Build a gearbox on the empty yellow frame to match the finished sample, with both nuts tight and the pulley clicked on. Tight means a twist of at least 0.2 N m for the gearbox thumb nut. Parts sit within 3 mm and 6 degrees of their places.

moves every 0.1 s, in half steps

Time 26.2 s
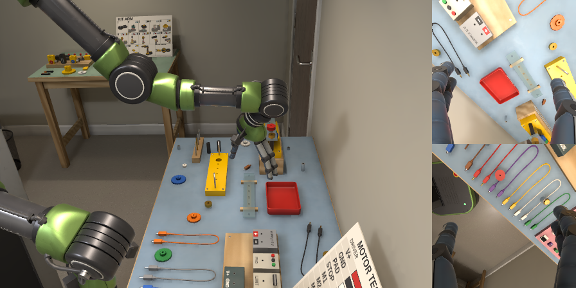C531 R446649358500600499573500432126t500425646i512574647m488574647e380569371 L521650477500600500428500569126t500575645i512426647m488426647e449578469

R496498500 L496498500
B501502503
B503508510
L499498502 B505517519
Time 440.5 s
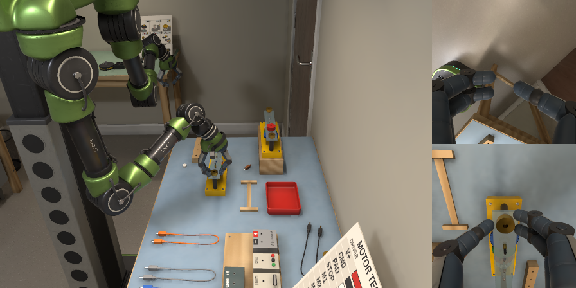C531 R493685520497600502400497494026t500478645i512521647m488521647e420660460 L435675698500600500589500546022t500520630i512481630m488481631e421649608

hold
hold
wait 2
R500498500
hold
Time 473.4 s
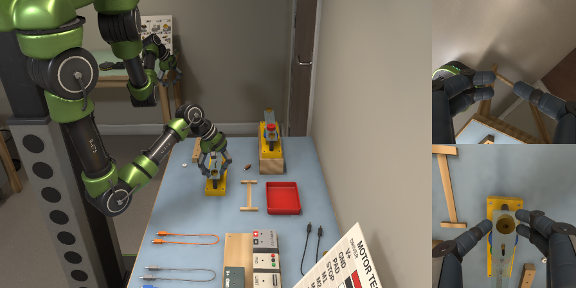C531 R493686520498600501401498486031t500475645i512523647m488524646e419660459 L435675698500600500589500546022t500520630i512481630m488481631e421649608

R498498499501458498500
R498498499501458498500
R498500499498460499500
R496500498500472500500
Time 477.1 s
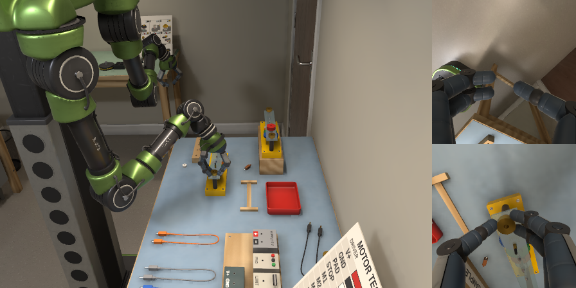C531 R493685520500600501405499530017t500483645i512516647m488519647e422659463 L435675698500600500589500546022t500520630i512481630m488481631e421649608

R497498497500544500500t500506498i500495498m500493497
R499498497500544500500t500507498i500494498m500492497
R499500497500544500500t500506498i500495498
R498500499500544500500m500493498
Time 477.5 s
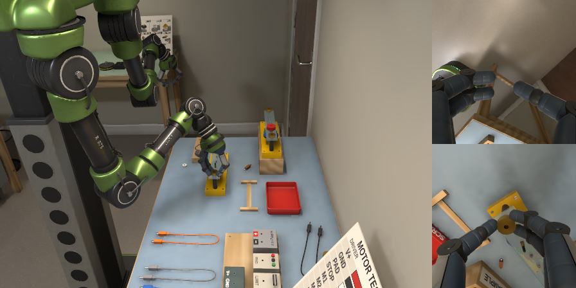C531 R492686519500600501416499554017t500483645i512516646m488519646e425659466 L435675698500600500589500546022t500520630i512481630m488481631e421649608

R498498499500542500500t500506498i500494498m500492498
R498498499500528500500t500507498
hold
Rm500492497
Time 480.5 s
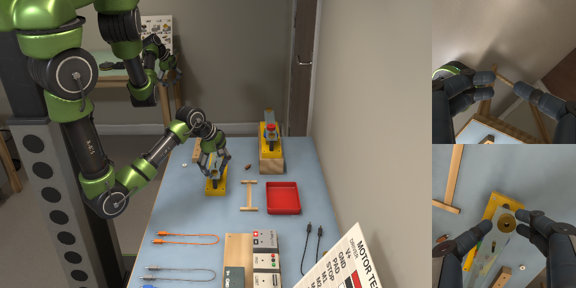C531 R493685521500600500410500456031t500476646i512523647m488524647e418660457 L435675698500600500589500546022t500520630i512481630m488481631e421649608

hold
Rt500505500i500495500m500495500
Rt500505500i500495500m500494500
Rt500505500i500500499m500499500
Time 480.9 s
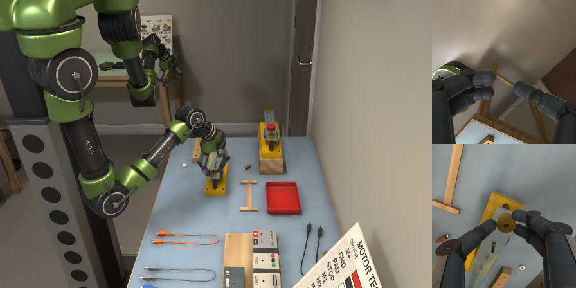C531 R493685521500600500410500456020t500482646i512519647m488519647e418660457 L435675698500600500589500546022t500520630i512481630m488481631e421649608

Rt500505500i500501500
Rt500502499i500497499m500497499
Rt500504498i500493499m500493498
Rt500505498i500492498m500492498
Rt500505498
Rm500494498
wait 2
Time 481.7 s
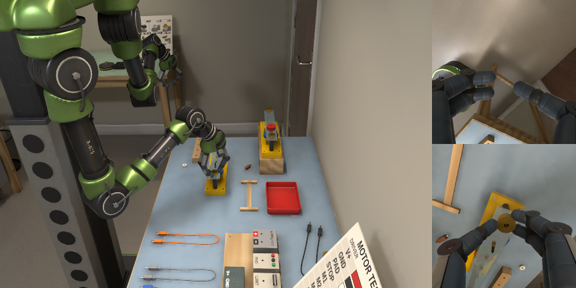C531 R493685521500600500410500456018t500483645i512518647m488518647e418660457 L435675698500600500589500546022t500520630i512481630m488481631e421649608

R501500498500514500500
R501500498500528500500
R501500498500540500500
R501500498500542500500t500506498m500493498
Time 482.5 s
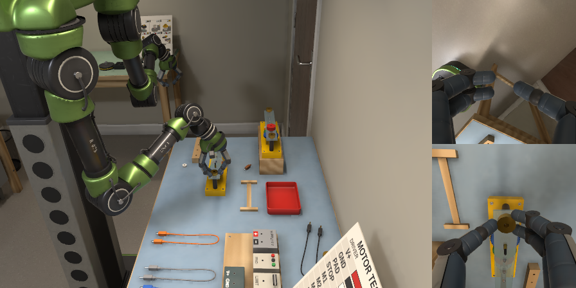C531 R493685520500600500400500498017t500484645i512518647m488517646e420660460 L435675698500600500589500546022t500520630i512481630m488481631e421649608

R500500496500544500500i500492498m500493498
R499500497500544500500
R499500497500542500500
R499500497500542500500
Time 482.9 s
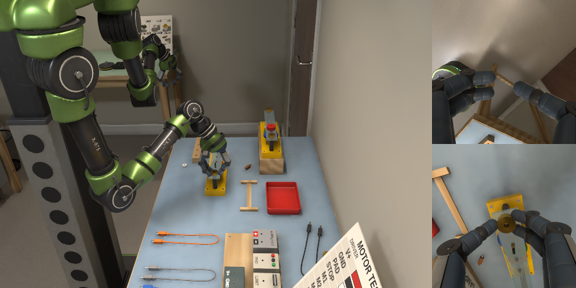C531 R493685520500600501403500524017t500483645i512518647m488518647e422659463 L435675698500600500589500546022t500520630i512481630m488481631e421649608

R499500497500544500500
R499500497500544500500
R499500497500544500500
R499500497500544500500
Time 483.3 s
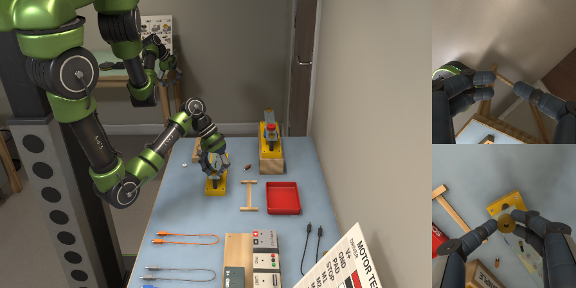C531 R493686520500600501412499548017t500483645i512518647m488517647e424659466 L435675698500600500589500546022t500520630i512481630m488481631e421649608

R499500497500544500500
R499500497500540500500
R497500497500528500500
hold
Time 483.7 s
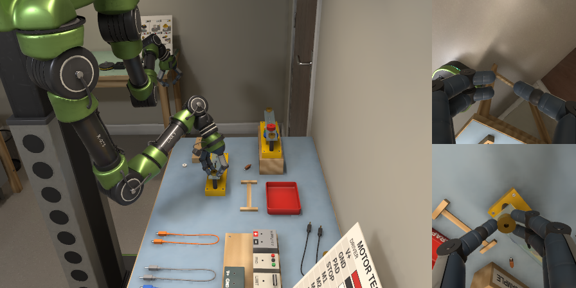C531 R493686520500600501425499566017t500483645i512518647m488517647e426658468 L435675698500600500589500546022t500520630i512481630m488481631e421649608

R499500497
hold
hold
R499500497500486500500t500504499i500496499m500496499
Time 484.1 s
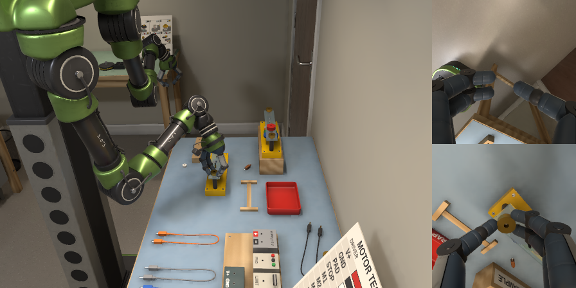C531 R493686520500600501425499566017t500483645i512518647m488518647e427658469 L435675698500600500589500546022t500520630i512481630m488481631e421649608

R501500498500472500500t500499500i500499500m500499500
R501500498500460500500t500498500i500501500m500502500
R501500498500456500500t500497500i500503500m500503500
R499500497500456500500t500496500i500503500m500504500
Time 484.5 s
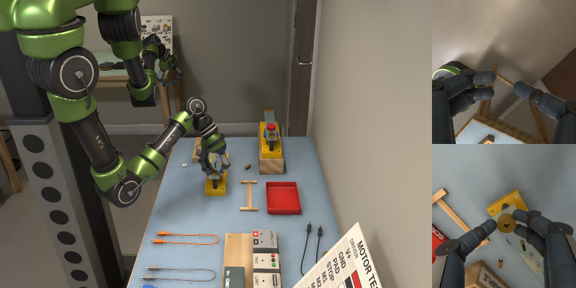C531 R493686520499600501412499548022t500481645i512521647m488520647e425658467 L435675698500600500589500546022t500520630i512481630m488481631e421649608

R499500497501456498500t500495500i500504499m500505499
R498498499501456498500
R498498499501456498500m500502500
R498498499501458498500t500498500i500501500
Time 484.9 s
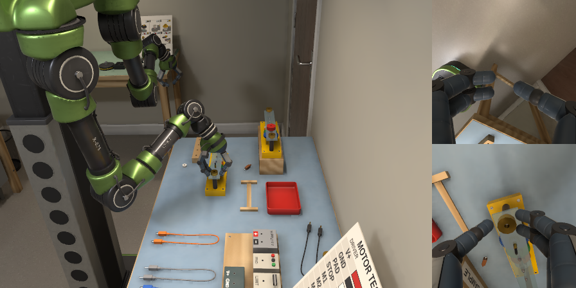C531 R493686520500600501403499526030t500477645i512524646m488524646e422659463 L435675698500600500589500546022t500520630i512481630m488481631e421649608

R498500499500458500500
R498500499500456500500
R500498500500456500500t500500501
R498498499501456498500
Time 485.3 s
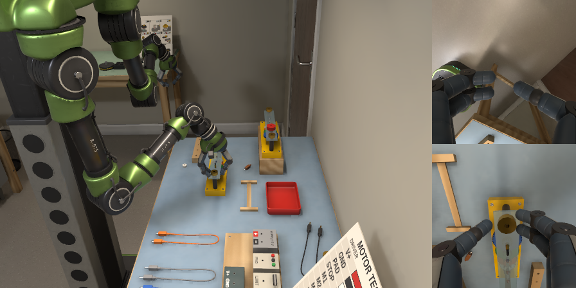C531 R493686520499600500400499497031t500475645i512524646m488524647e420660461 L435675698500600500589500546022t500520630i512481630m488481631e421649608

R498500499500458500500
R498500499500458500500
R498498499502458501500
R498500499503456499500
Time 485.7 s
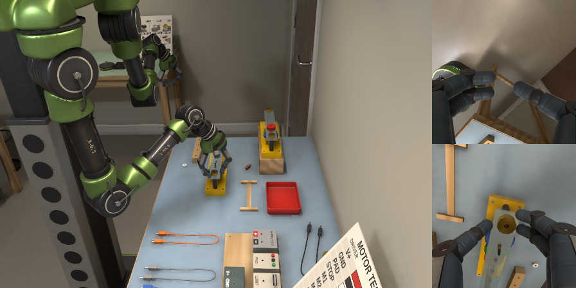C531 R493686520499600500404499471031t500476646i512524646m488524647e419660458 L435675698500600500589500546022t500520630i512481630m488481631e421649608

R498500499501458498500
R498500499501472498500
R498498499500486500500
hold
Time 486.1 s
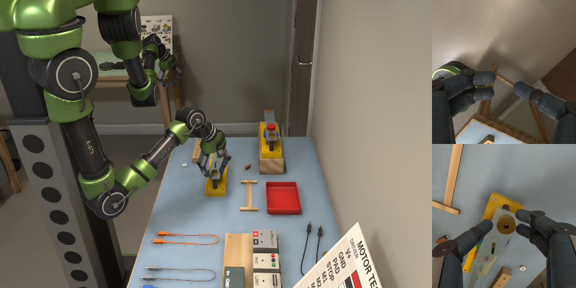C531 R493686520500600500410500456031t500476646i512524646m488524647e418660457 L435675698500600500589500546022t500520630i512481630m488481631e421649608

hold
hold
Rt500505500i500496500m500496500
Rt500506500i500495500m500495500
Rt500506500m500495500
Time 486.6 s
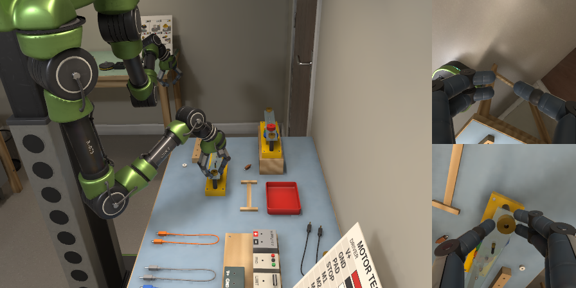C531 R493686520499600500410499456023t500480646i512520646m488521647e418660457 L435675698500600500589500546022t500520630i512481630m488481631e421649608

Rt500506500i500495500m500495500
Rt500506500i500495500m500498500
Rt500501500i500495500m500500499
Rt500504498i500499499m500497499
Rt500507497i500497498m500494498
Rt500508497i500496498
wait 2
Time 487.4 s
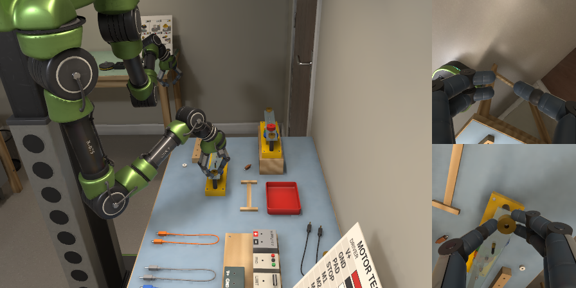C531 R493686521499600500410499456018t500484646i512518646m488519647e418660457 L435675698500600500589500546022t500520630i512481630m488481631e421649608

R499498497500514500500i500495499m500494499
R499498497500528500500
R499498497500540500500m500493498
R499498497501544498500
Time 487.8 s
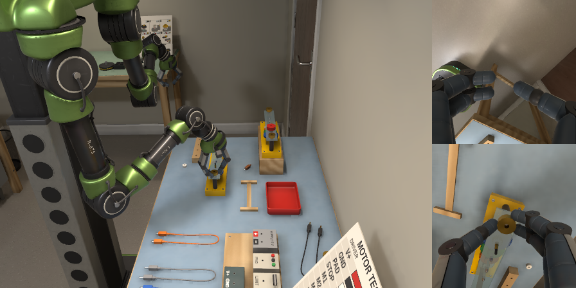C531 R493686520499600500405499468018t500484646i512518647m488519647e418660458 L435675698500600500589500546022t500520630i512481630m488481631e421649608

R499498497501544498500i500495498
R499498497501544498500t500508497
R499498497500542500500
R499498497500542500500
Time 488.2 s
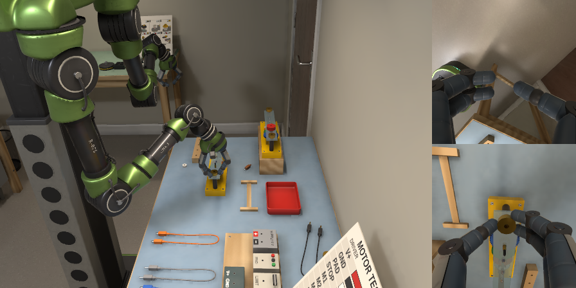C531 R493686520500600501400500494017t500484646i512518646m488519647e420660460 L435675698500600500589500546022t500520630i512481630m488481631e421649608

R499498497500544500500
R499498497500544500500
R499498497500544500500t500508497i500494498m500492498
R499498497500542500500
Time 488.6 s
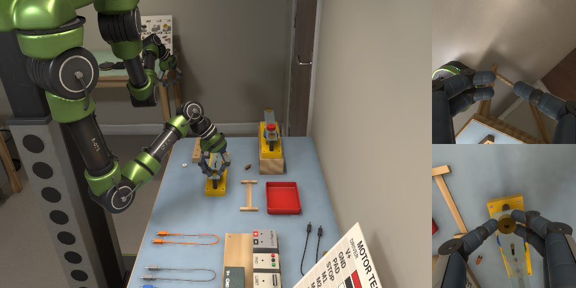C531 R493686520500600501402500521017t500484645i512518646m488519647e422659462 L435675698500600500589500546022t500520630i512481630m488481631e421649608

R497498497500544500500
R497498497500544500500
R499498497500544500500
R498498499500542500500
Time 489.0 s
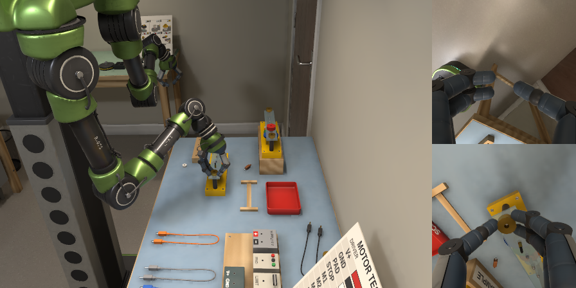C531 R493686520500600501411499545017t500484645i512518646m488519647e424659465 L435675698500600500589500546022t500520630i512481630m488481631e421649608

R498498499498542499500
R498498499498540499500
R498498499500530500500
hold
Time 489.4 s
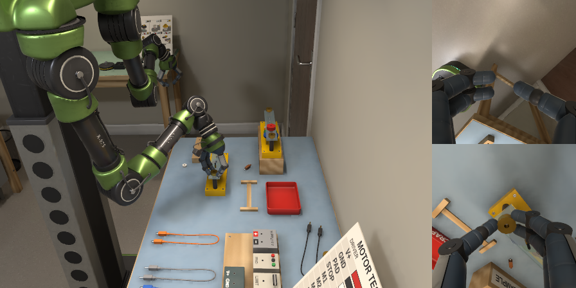C531 R493686520501600501424500565017t500484645i512518646m488519647e426658468 L435675698500600500589500546022t500520630i512481630m488481631e421649608

hold
hold
hold
R500498500500484500500t500504499i500497499m500496499
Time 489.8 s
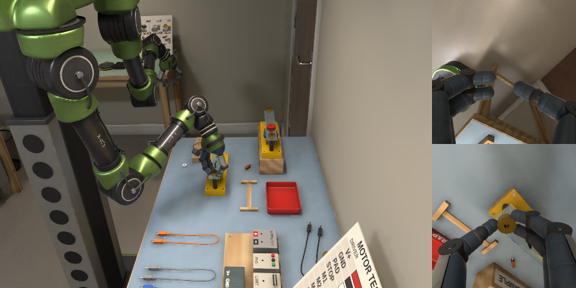C531 R493686520500600501425500566017t500484645i512518646m488519647e427658469 L435675698500600500589500546022t500520630i512481630m488481631e421649608

R500496500500470500500t500501500i500499500m500499500
R500496500500460500500t500498500i500501500m500502500
R500498500500458500500t500497500i500503500m500503500
R499500497500456500500t500496500i500503500m500504500
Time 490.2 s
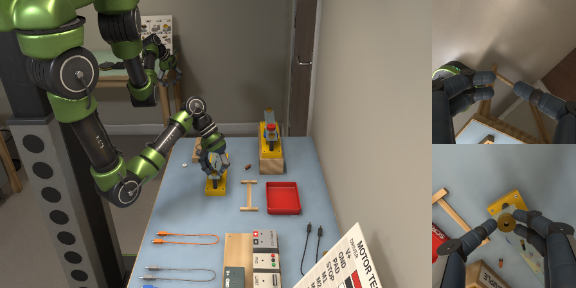C531 R493685520500600501412499548022t500481646i512521647m488521647e425658467 L435675698500600500589500546022t500520630i512481630m488481631e421649608

R499500497500456500500t500493500i500505500m500504500
R499500497500456500500
R498500499501456498500i500501500
R498500499501456498500
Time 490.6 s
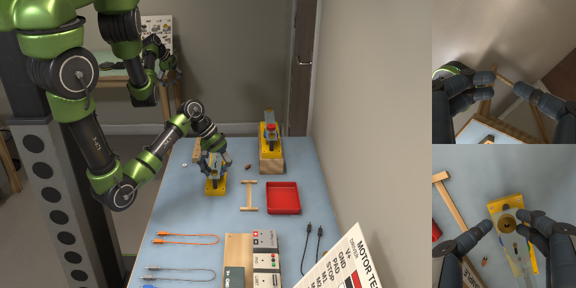C531 R493686520500600500403500522032t500475646i512524647m488524647e423659463 L435675698500600500589500546022t500520630i512481630m488481631e421649608

R498498499501456498500
R498500499500458500500
R498498499500458500500
R498500499500458500500
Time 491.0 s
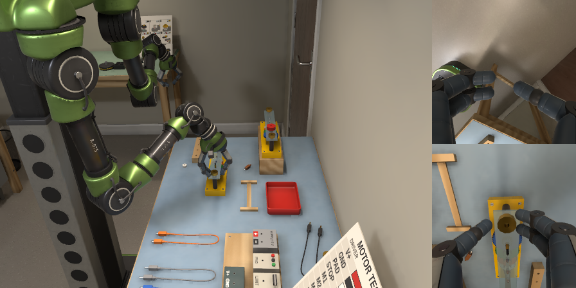C531 R493685520500600500400500500032t500475646i512524647m488524647e420660461 L435675698500600500589500546022t500520630i512481630m488481631e421649608

R498500499500456500500
R498498499502456501500
R498498499502456501500
R498498499500456500500
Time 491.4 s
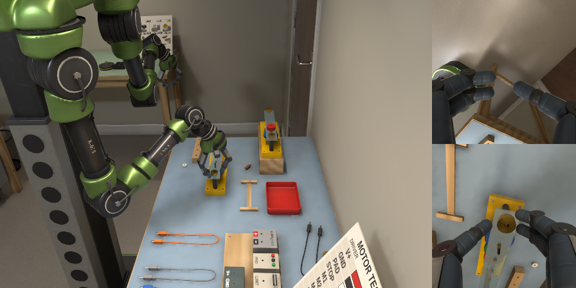C531 R493685520499600500405499470032t500475646i512524647m488524647e419660458 L435675698500600500589500546022t500520630i512481630m488481631e421649608

R498500499500460500500
R498500499501472498500
hold
hold
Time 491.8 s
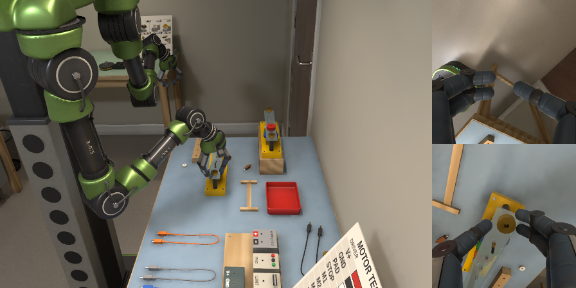C531 R493686521500600500410500456032t500475646i512524647m488524647e418660457 L435675698500600500589500546022t500520630i512481630m488481631e421649608

R499498497
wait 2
Rt500506500i500495500m500494500
hold
Rt500506500i500495500m500494500
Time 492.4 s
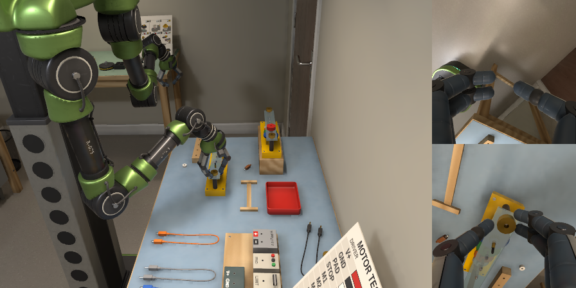C531 R493686521500600500410500456024t500479646i512520647m488520647e418660457 L435675698500600500589500546022t500520630i512481630m488481631e421649608

Rt500506500i500494500m500494500
Rt500506500i500494500m500499500
Rt500503500i500499500m500499499
Rt500503498i500497498m500495498
Rt500506497i500494497m500492497
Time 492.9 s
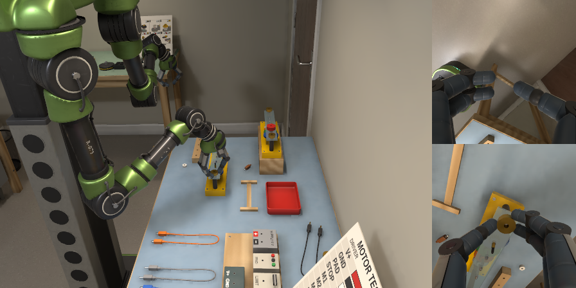C531 R493686520500600500410500456018t500483645i512518647m488519647e418660457 L435675698500600500589500546022t500520630i512481630m488481631e421649608

hold
hold
R499498497500514500500m500493498
R499498497500528500500
R499498497500540500500
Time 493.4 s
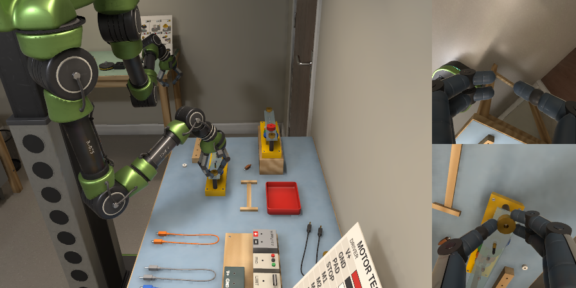C531 R493686520500600500407500462017t500483645i512517646m488518647e418660457 L435675698500600500589500546022t500520630i512481630m488481631e421649608

R499498497502544501500
R499498497502544501500
R499498497500544500500t500507497
R499498497500544500500
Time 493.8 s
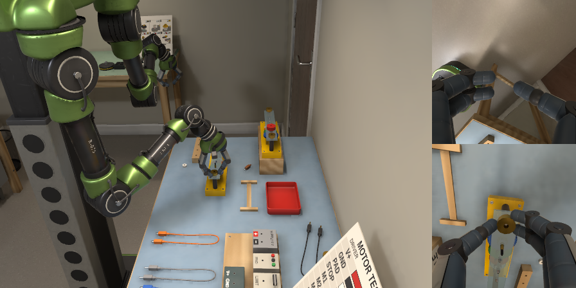C531 R493686520499600501401499488017t500483645i512517646m488518647e419660459 L435675698500600500589500546022t500520630i512481630m488481631e421649608

R498498499500544500500
R499496497500542500500m500492498
R499496497500542500500
R499496497500544500500i500494498
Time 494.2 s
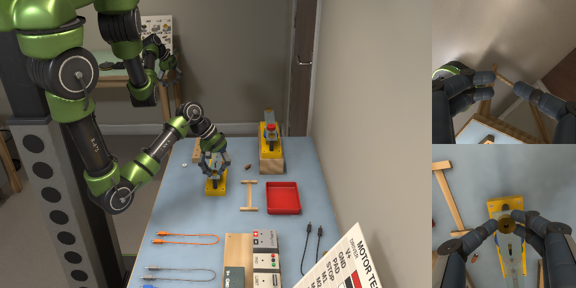C531 R493686520499600501401499514017t500484645i512517646m488518647e421659462 L435675698500600500589500546022t500520630i512481630m488481631e421649608

R498498499500544500500t500507497i500493498
R498498499500544500500
R498498499500544500500t500508497m500491497
R498496499500544500500
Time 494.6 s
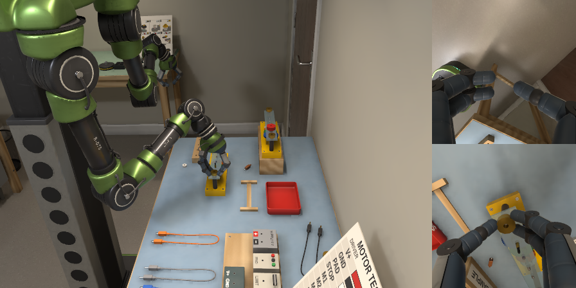C531 R493686520500600502408499539017t500483645i512517646m488518647e423659465 L435675698500600500589500546022t500520630i512481630m488481631e421649608

R498496499500544500500m500492497
R499496497500542500500
R499496497500540500500
R499496497500528500500
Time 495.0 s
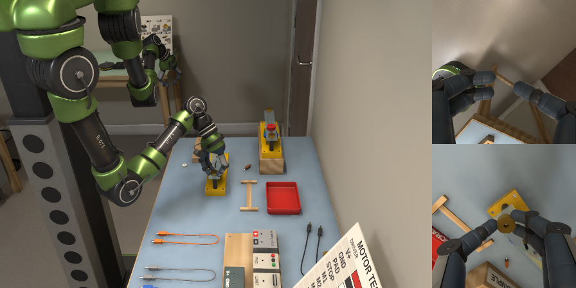C531 R493686520500600502421499561017t500483645i512517647m488518647e426658468 L435675698500600500589500546022t500520630i512481630m488481631e421649608

hold
hold
R498496499500502500500
hold
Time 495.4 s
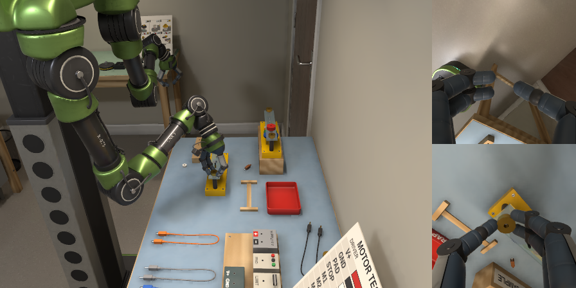C531 R492685520500600502425499566017t500483645i512517647m488518647e426658468 L435675698500600500589500546022t500520630i512481630m488481631e421649608

hold
hold
R500496500500484500500t500504499i500497499m500496499
R500496500500470500500t500501500i500499500m500500501
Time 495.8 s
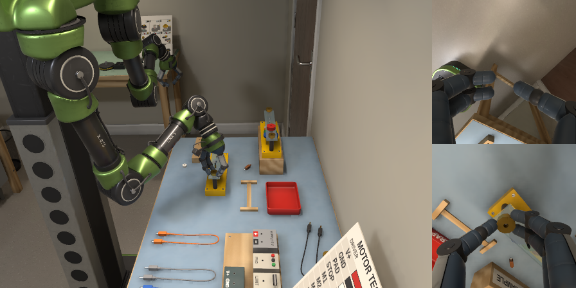C531 R493685520500600501424499565017t500483645i512517647m488518647e426658468 L435675698500600500589500546022t500520630i512481630m488481631e421649608

R500496500500460500500t500499500i500501500m500502500
R498498499500458500500t500497500i500502500m500503500
R498500499500456500500t500496499i500503499m500504499
R498500499500456500500t500495500i500504500m500505500
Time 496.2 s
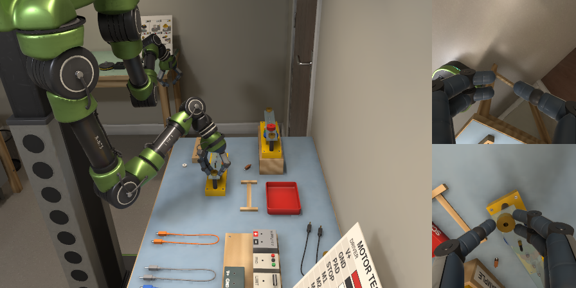C531 R493685520499600501409499541024t500480645i512521647m488521647e424659466 L435675698500600500589500546022t500520630i512481630m488481631e421649608

R498500499501456498500
R497500497501458498500t500497501i500502500m500502500
R499498497501458498500
R499498497500456500500
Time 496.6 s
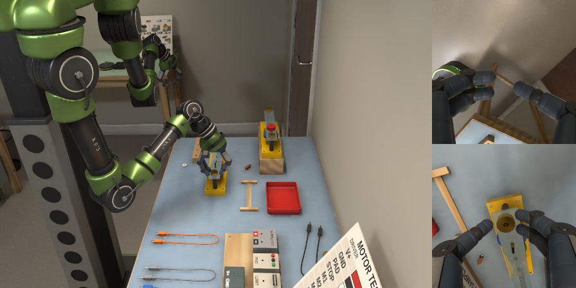C531 R493685520500600501401499517030t500476646i512523647m488524647e422659462 L435675698500600500589500546022t500520630i512481630m488481631e421649608

R498498499500456500500
R498498499500456500500
R498500499500456500500
R499500497501456498500
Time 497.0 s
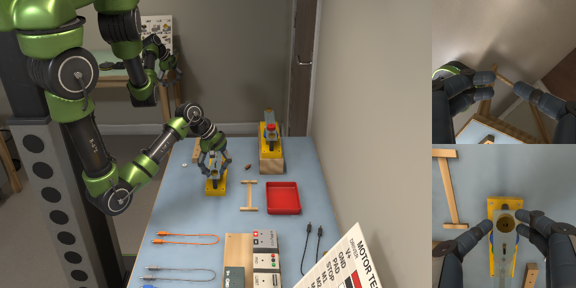C531 R493685520499600500401499490030t500476646i512523647m488524647e420660460 L435675698500600500589500546022t500520630i512481630m488481631e421649608

R499498497501458498500
R499498497501458498500
R500498500500458500500
R500500500500458500500
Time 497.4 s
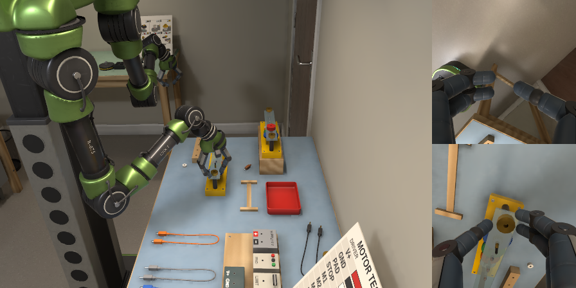C531 R493685520500600500406499465030t500476646i512523647m488524647e418660458 L435675698500600500589500546022t500520630i512481630m488481631e421649608

R498498499500470500500
R499498497
hold
hold
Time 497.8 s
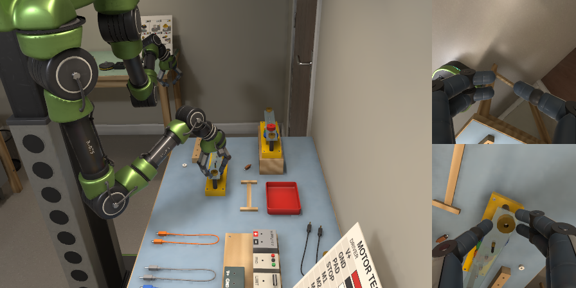C531 R493685520500600500410500456030t500476646i512523647m488524647e418660457 L435675698500600500589500546022t500520630i512481630m488481631e421649608

hold
Rt500506500i500495500m500494500
hold
Rt500506500i500495500m500494500
Rt500506500i500495500m500498500
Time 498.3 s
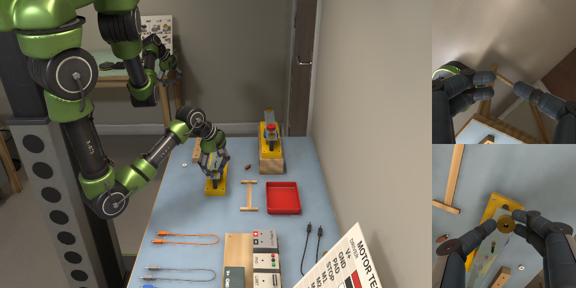C531 R493685520500600500410499456020t500482646i512518647m488520648e418660457 L435675698500600500589500546022t500520630i512481630m488481631e421649608

Rt500506500i500495500m500499499
Rt500501500i500494500
Rt500504498i500498499m500495498
Rt500507497i500496498m500492498
R498500499
Ri500495498
hold
Rm500493498
R498500499502502501500
R498500499502514501500
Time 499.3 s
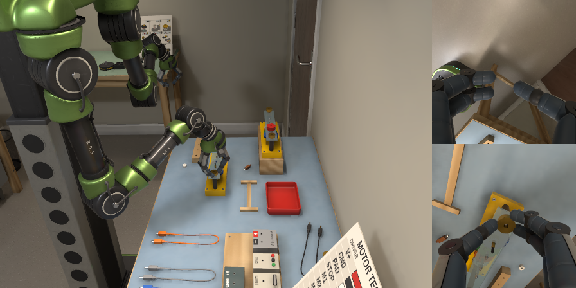C531 R493685520499600500410499456017t500484646i512516647m488519647e418660457 L435675698500600500589500546022t500520630i512481630m488481631e421649608

R498500499500530500500
R498498499500540500500t500508497m500492498
R498498499501544498500t500509497i500495498
R497500501501544498500i500494498m500491498
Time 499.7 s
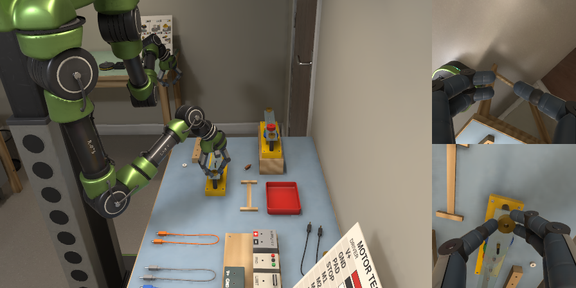C531 R493685520499600501403499475017t500484646i512516647m488519647e419660458 L435675698500600500589500546022t500520630i512481630m488481631e421649608

R497500501500544500500
R497500501500544500500t500509496
R497500501500544500500
R497500501500544500500
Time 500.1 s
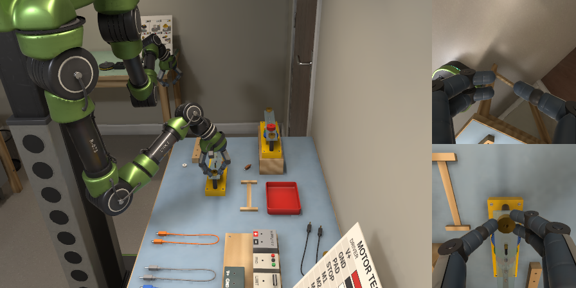C531 R493685520500600501400500501016t500484645i512516646m488518647e420660460 L435675698500600500589500546022t500520630i512481630m488481631e421649608

R497500501500544500500
R497500501500544500500
R497500501501544498500
R498500499501544498500
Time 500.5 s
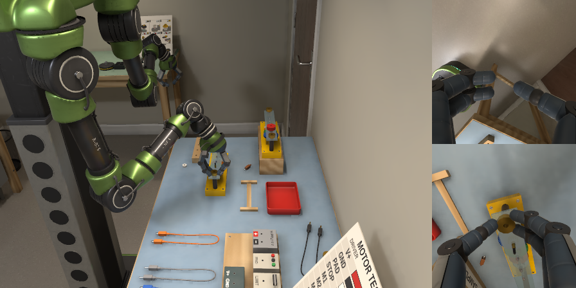C531 R493685520500600501404500527016t500483645i512516646m488518647e422659463 L435675698500600500589500546022t500520630i512481630m488481631e421649608

R498500499500544500500
R497500501500544500500
R497500501500544500500
R497502501500544500500
